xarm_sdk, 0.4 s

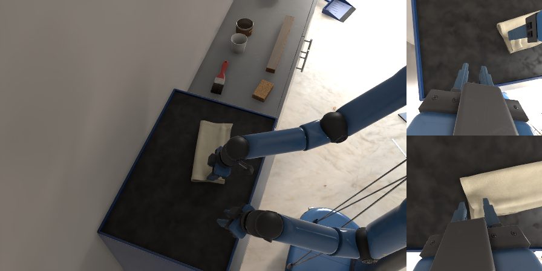R 650 109 1018, 36 -2 -93, 20 -98 9, 40. L 548 273 1053, 59 -19 -78, -30 -95 0, 28. Camera 456 708 2212, 19 -51 -84, -94 -35 0
right.set_servo_cartesian([649.6, 108.8, 1018.2, 174.3, -20.3, 13.7])
right.set_gripper_position(365)
left.set_servo_cartesian([547.7, 272.6, 1053.3, 179.8, -38.3, -17.6])
left.set_gripper_position(257)

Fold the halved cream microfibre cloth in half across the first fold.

right.set_servo_cartesian([648.9, 112.2, 1017.7, 174.5, -19.8, 13.7])
left.set_servo_cartesian([545.7, 274.8, 1053.3, 179.9, -38.0, -17.9])
